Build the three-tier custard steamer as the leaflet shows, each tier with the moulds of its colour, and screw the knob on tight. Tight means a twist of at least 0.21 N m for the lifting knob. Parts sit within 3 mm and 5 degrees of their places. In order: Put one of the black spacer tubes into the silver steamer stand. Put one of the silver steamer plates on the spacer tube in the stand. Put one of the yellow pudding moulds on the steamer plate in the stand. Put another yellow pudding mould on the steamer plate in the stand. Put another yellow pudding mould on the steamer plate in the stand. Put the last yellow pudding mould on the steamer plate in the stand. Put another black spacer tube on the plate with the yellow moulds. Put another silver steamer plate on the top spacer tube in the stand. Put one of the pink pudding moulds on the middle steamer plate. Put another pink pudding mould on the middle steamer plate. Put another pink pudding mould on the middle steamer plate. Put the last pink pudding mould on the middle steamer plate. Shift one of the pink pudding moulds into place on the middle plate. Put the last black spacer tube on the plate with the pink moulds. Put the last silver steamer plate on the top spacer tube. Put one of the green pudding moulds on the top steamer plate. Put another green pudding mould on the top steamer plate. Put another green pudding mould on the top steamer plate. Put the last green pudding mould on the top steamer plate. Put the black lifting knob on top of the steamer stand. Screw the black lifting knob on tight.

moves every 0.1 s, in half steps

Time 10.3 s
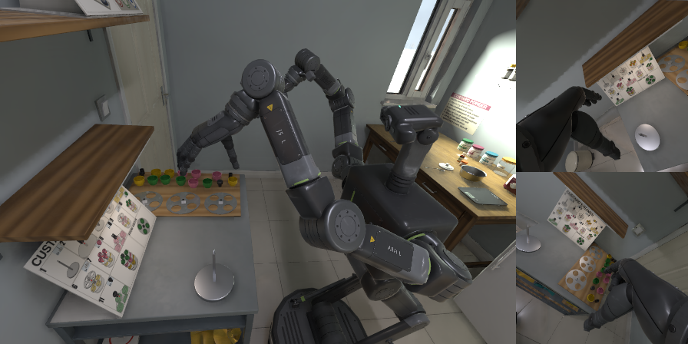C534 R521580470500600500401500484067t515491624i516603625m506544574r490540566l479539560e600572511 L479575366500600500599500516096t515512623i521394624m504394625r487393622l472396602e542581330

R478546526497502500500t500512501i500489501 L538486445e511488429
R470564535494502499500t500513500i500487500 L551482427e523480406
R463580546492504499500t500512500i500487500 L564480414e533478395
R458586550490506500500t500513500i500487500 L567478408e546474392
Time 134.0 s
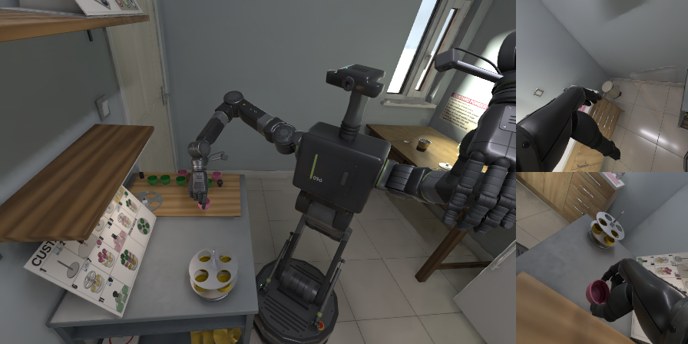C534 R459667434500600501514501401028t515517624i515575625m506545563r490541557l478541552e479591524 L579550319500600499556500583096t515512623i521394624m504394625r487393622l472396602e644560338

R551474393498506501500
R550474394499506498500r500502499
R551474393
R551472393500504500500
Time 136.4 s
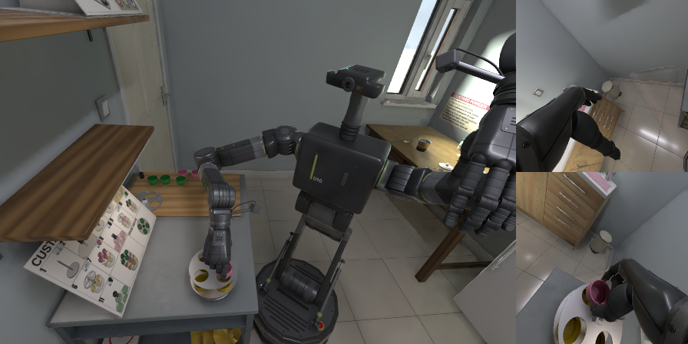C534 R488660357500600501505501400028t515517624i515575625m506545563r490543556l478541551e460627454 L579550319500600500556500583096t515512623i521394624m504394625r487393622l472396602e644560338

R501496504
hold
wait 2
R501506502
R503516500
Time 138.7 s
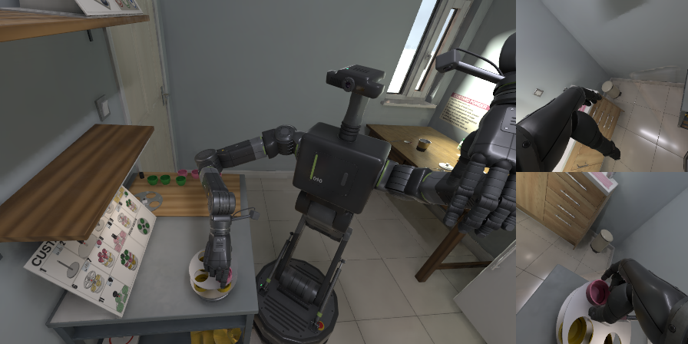C534 R488667357500600501505501400040t515509624i515584626m506544574r490540565l478539558e461630455 L579550319500600500556500583096t515512623i521394624m504394625r487393622l472396602e644560338

Rr500500501
Rl501500502
R501490502
R501476502
R501448504
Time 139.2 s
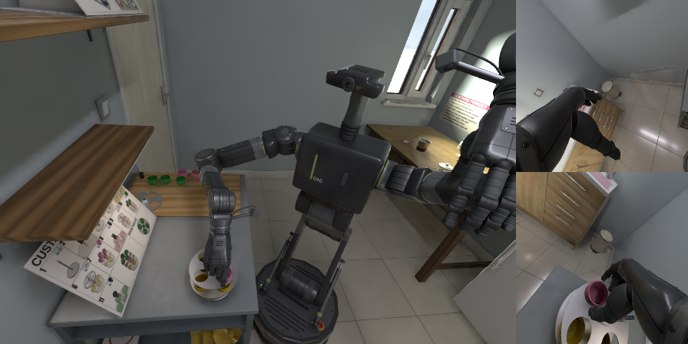C534 R488664357500600501505500400040t515509624i515584626m506544574r490540566l479539559e461629454 L579550319500600500556500583096t515512623i521394624m504394625r487393622l472396602e644560338

R501422507500502500500
R497404521
R493402545500504500500
R487424575e483456558
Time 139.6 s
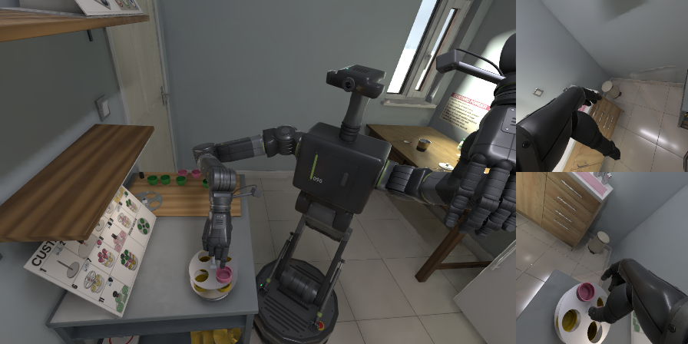C534 R487646363500600500502500400040t515509624i515584626m506544574r490540566l479539559e459622456 L579550319500600500556500583096t515512623i521394624m504394625r487393622l472396602e644560338

R483460599500504500500
R481492615
R480512617502504499500
R480520617502504499500
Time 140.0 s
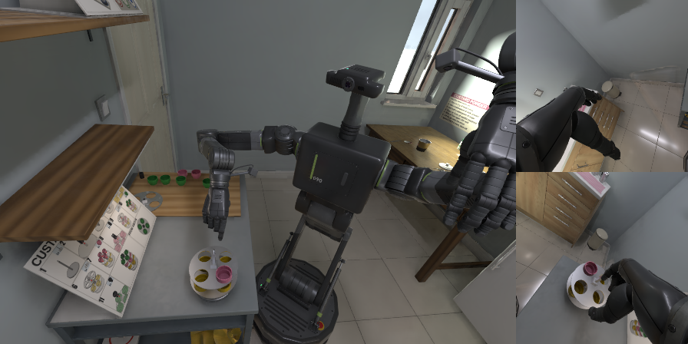C534 R483645385500600500500500400040t515509624i515584626m506544574r490540566l479539559e457617478 L579550319500600500556500583096t515512623i521394624m504394625r487393622l472396602e644560338

R481522615500504500500
R482522616500504500500
R480522617502504499500
R481522615502504499500
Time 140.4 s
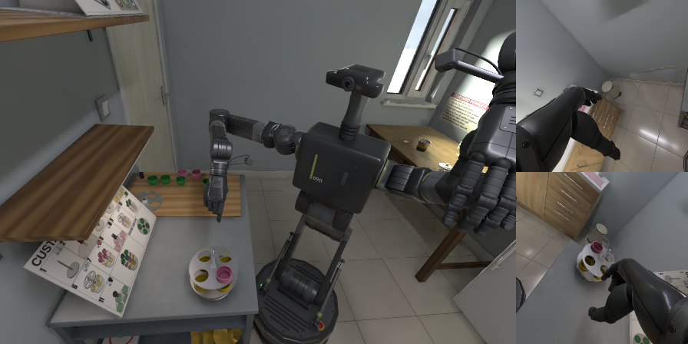C534 R479649406500600500497500400040t515509624i515584626m506544574r490540566l479539559e465605507 L579550319500600500556500583096t515512623i521394624m504394625r487393622l472396602e644560338

R481522615500504500500e587410618
R481522615501506502500e596412600
R479520616e601422585
R481522615502504499500e603434571
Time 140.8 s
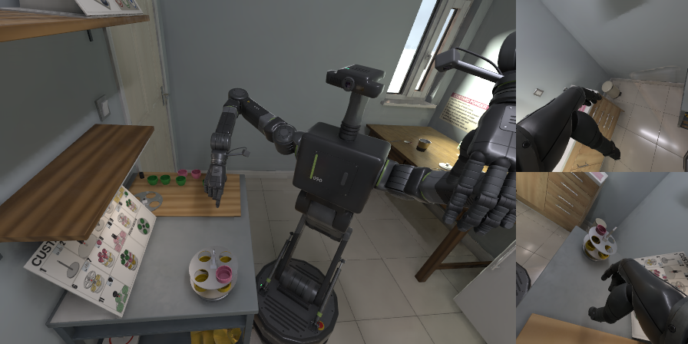C534 R474655432499600500494500400040t515509624i515584626m506544574r490540566l479539559e484587528 L579550319500600500556500583096t515512623i521394624m504394625r487393622l472396602e644560338

R479522613502506499500e601456562
R478522612
R478522614500504500500
R478522614500504500500
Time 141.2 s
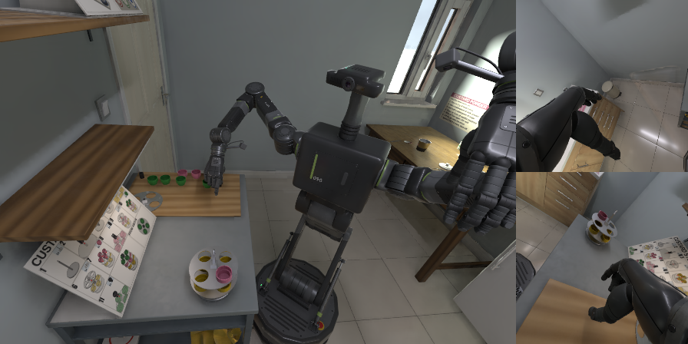C534 R470659455500600499490499401040t515509624i515584626m506544574r490540566l479539559e504582540 L579550319500600500556500583096t515512623i521394624m504394625r487393622l472396602e644560338

R478522614
R479522613503502500500
R479522613503504500500
R479522613
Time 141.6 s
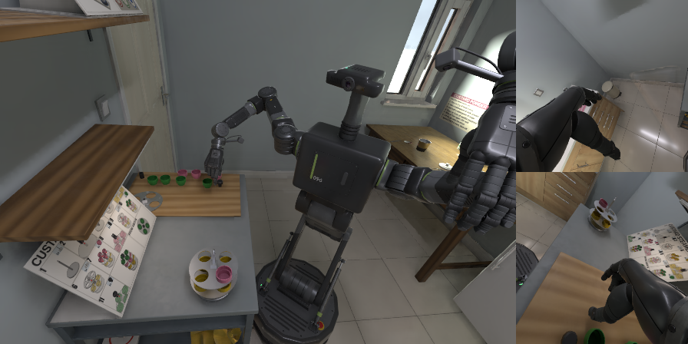C534 R466664479500600500487499401040t515509624i515584626m506544574r490540566l479539559e520587547 L579550320500600500556500583096t515512623i521394624m504394625r487393622l472396602e644560338

R479522613502504499500
R479522613
R479522613503504500500
R481524606
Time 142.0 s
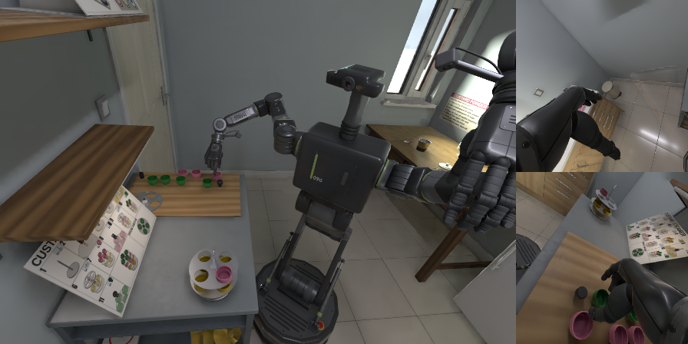C534 R462669502500600500485500401040t515509624i515584626m506544574r490540566l479539559e529594549 L579550320500600500556500583096t515512623i521394624m504394625r487393622l472396602e644560338

R483524592
R487524563500502500500
R493522532
R498516507
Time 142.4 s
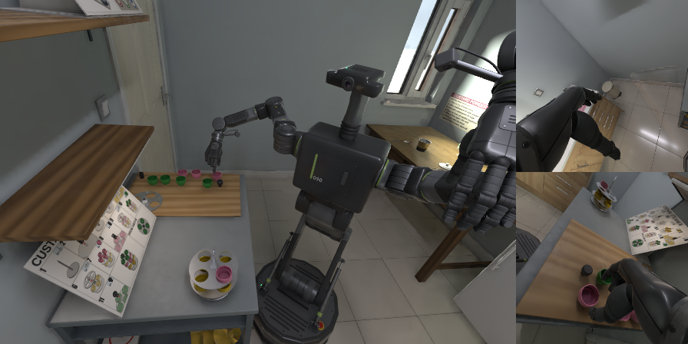C534 R460673513500600499484499401040t515509624i515584626m506544574r490540566l479539559e531599550 L579550320500600499556500583096t515512623i521394624m504394625r487393622l472396602e644560338

R500508497
hold
hold
hold
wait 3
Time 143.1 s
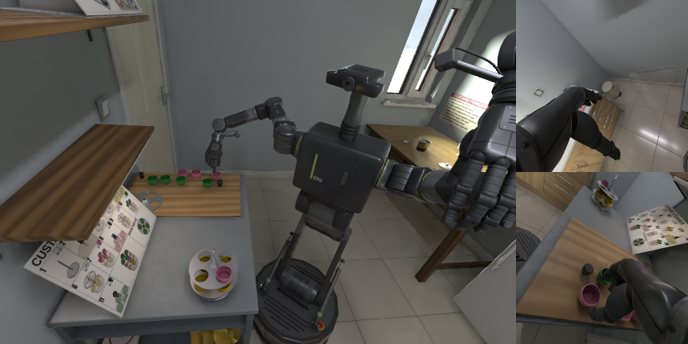C534 R460675513500600500484500401040t515509624i515584626m506544574r490540566l479539559e530599550 L579550320500600499556500583096t515512623i521394624m504394625r487393622l472396602e644560338

R501496494
hold
R501498494
hold
hold
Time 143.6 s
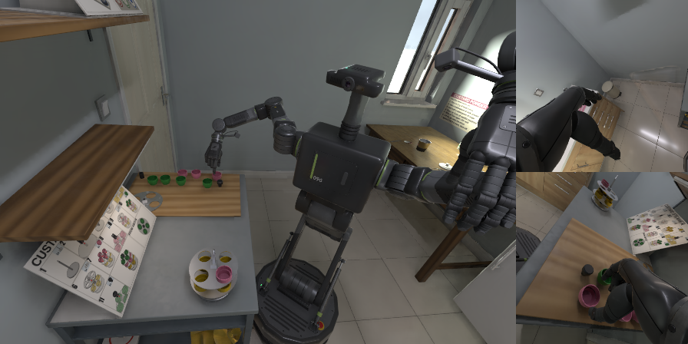C534 R460675513500600500484500401040t515509624i515584626m506544574r490540566l479539559e530599550 L579550320500600499556500583096t515512623i521394624m504394625r487393622l472396602e644560338

R500508497502498499500
R500522497
R500536497
R500544497t500503500i500498500
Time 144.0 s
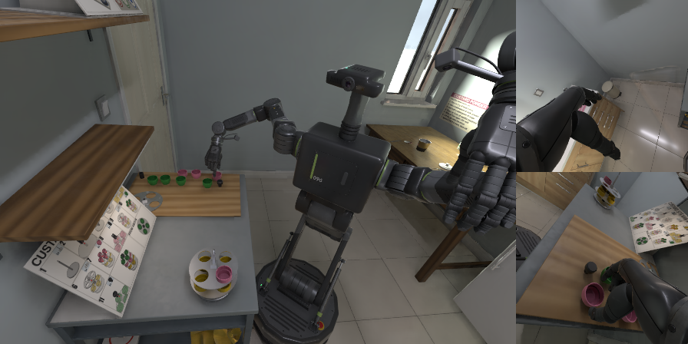C534 R460680512501600500485500401040t515509624i515584626m506544574r490540566l479539559e529601550 L579550320500600500556500583096t515512623i521394624m504394625r487393622l472396602e644560338

R500536497t500505500i500496500
R500522497501500502500
R500508497t500504500i500496500
Rt500503500i500495500
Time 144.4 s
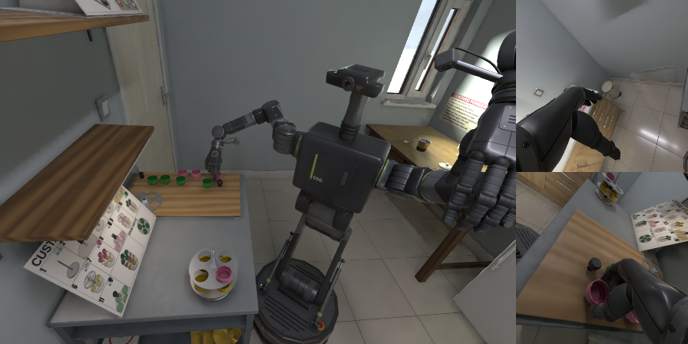C534 R460685512500600500485500401032t515514624i515579626m506544574r490540566l479539559e528604550 L579550320500600499556500583096t515512623i521394624m504394625r487393622l472396602e644560338

Rt500503500i500495500
Rt500504500i500494500
Rt500504500i500497500
R500490497t500503500i500496499
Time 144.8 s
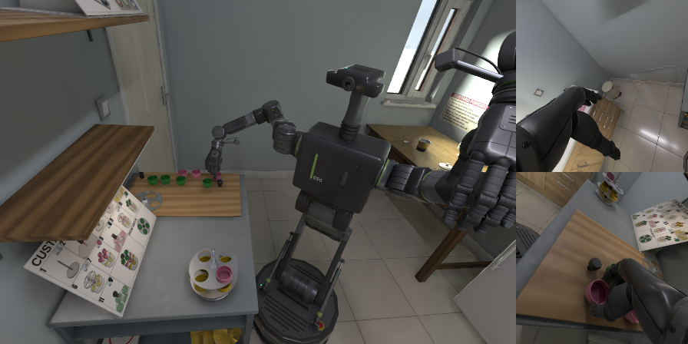C534 R460685512500600500485500401029t515516624i515576626m506544574r490540566l479539559e528604550 L579550320500600500556500583096t515512623i521394624m504394625r487393622l472396602e644560338

R500476497t501507499i501492498m500500497r500500497l500500498
R501456489t501510499i501489498
R503438472500504500500m500500497r500500497l501500497
R504438442500506500500t501511499m500500497r500500497l501501497
